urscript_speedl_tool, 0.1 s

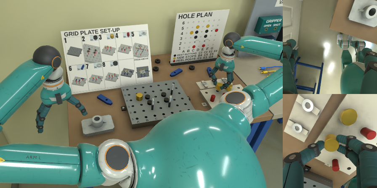R 404 726 939, 1 100 -1, 79 -1 -61, 22, tips 0 -18 145, 12 20 146, -12 21 147. L -243 598 560, 0 100 0, 87 1 49, 126, tips 0 75 145, 12 -74 147, -12 -74 147. Base. Camera 787, 2 65 76, 100 -3 0

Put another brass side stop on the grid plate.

speedl(in_tool([0.000, 0.000, 0.000, 0.00, 0.00, 0.00]), a=5) # right
rq_move(242) # right
set_thumb([0.000, 0.001, -0.011]) # right
set_index([0.000, -0.010, -0.010]) # right
set_middle([0.000, -0.010, -0.010]) # right
speedl(in_tool([0.000, 0.000, 0.000, 0.00, 0.00, 0.00]), a=5) # left
rq_move(0) # left
set_thumb([0.000, 0.000, 0.000]) # left
set_index([0.000, 0.000, 0.000]) # left
set_middle([0.000, 0.000, 0.000]) # left
set_base([0.000, 0.000, 0.00])
